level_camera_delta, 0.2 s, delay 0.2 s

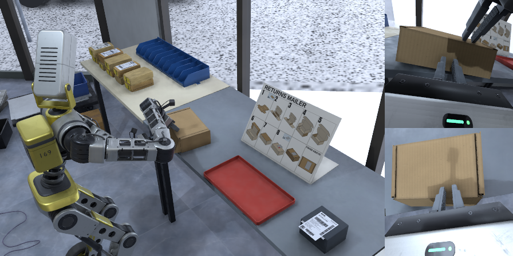R -157 1052 1544, 49 81 32, 54 0 -84, 16. L -221 1116 1562, 91 -4 41, 41 0 -91, 16. Base. Camera 1948, -4 57 82, 100 7 0

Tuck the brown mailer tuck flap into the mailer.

R499506500499500501499 L510502505500500500501
